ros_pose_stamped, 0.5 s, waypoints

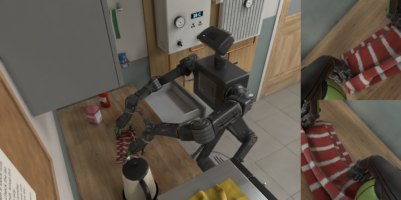R 589 -156 927, 2 1 -100, 97 25 2, 54, tips 15 9 124, 21 78 125, 4 79 125, -13 79 121, -27 82 109. L 592 36 927, 2 0 -100, -97 22 -2, 51, tips 15 -15 124, 21 -79 125, 4 -83 125, -13 -79 122, -28 -82 110. Base. Camera 798 879 2002, -28 -73 -62, -90 43 -9
right_pose: {position: {x: 0.5890, y: -0.1557, z: 0.9273}, orientation: {x: 0.611, y: 0.792, z: 0.011, w: 0.003}}
right_gripper: {position: 0.0544}
right_thumb: {thumb_x: 0.0152, thumb_y: 0.0093, thumb_z: 0.1238}
right_index: {index_x: 0.0210, index_y: 0.0784, index_z: 0.1251}
right_middle: {middle_x: 0.0039, middle_y: 0.0789, middle_z: 0.1250}
right_ring: {ring_x: -0.0128, ring_y: 0.0794, ring_z: 0.1215}
right_little: {little_x: -0.0275, little_y: 0.0819, little_z: 0.1094}
left_pose: {position: {x: 0.5920, y: 0.0358, z: 0.9271}, orientation: {x: -0.623, y: 0.782, z: -0.006, w: 0.006}}
left_gripper: {position: 0.0515}
left_thumb: {thumb_x: 0.0153, thumb_y: -0.0150, thumb_z: 0.1240}
left_index: {index_x: 0.0211, index_y: -0.0795, index_z: 0.1251}
left_middle: {middle_x: 0.0037, middle_y: -0.0834, middle_z: 0.1249}
left_ring: {ring_x: -0.0125, ring_y: -0.0795, ring_z: 0.1218}
left_little: {little_x: -0.0278, little_y: -0.0821, little_z: 0.1096}
base: {forward: 0.0000, left: 0.0000, turn_left: 0.000}

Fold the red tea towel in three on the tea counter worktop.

right_pose: {position: {x: 0.5891, y: -0.1558, z: 0.9269}, orientation: {x: 0.611, y: 0.792, z: 0.012, w: 0.004}}
right_gripper: {position: 0.0293}
right_thumb: {thumb_x: 0.0158, thumb_y: 0.0267, thumb_z: 0.1228}
right_index: {index_x: 0.0210, index_y: 0.0701, index_z: 0.1241}
right_middle: {middle_x: 0.0039, middle_y: 0.0736, middle_z: 0.1240}
right_ring: {ring_x: -0.0128, ring_y: 0.0716, ring_z: 0.1215}
right_little: {little_x: -0.0274, little_y: 0.0731, little_z: 0.1094}
left_pose: {position: {x: 0.5922, y: 0.0359, z: 0.9269}, orientation: {x: -0.623, y: 0.782, z: -0.006, w: 0.006}}
left_gripper: {position: 0.0502}
left_thumb: {thumb_x: 0.0155, thumb_y: -0.0146, thumb_z: 0.1240}
left_index: {index_x: 0.0210, index_y: -0.0793, index_z: 0.1251}
left_middle: {middle_x: 0.0037, middle_y: -0.0797, middle_z: 0.1258}
left_ring: {ring_x: -0.0125, ring_y: -0.0799, ring_z: 0.1218}
left_little: {little_x: -0.0277, little_y: -0.0823, little_z: 0.1095}
